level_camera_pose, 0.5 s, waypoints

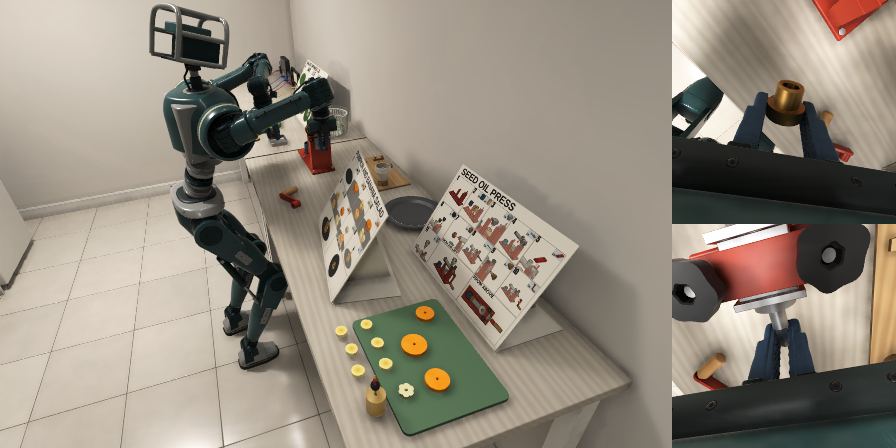R -85 658 1556, 0 100 1, 95 0 31, 10. L -277 587 1533, 12 98 17, 83 -1 -56, 33. Base. Camera 785, -3 55 83, 100 5 0
R479665639500600501595500531010 L431647633512598517583499444033 B500500500

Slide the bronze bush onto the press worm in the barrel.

R478664640500600500595500531007 L431647633512598517583499444026
